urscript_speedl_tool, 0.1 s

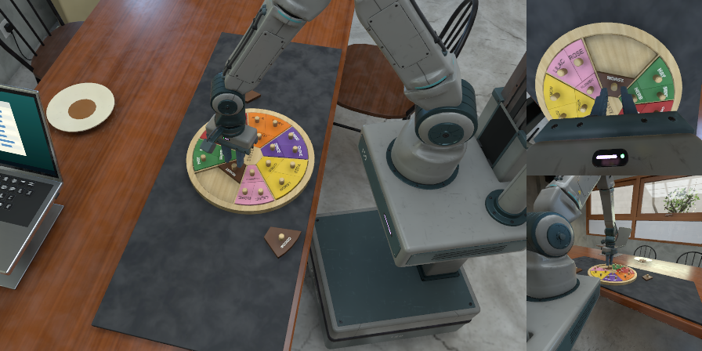R -80 867 647, -1 100 -1, -90 0 44, 24. Base. Camera 1661, -1 82 57, 100 1 0

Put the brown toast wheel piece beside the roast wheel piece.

speedl(in_tool([-0.112, 0.057, -0.033, -0.02, 0.00, 0.80]), a=5)
rq_move(182)
set_base([0.000, 0.000, 0.00])
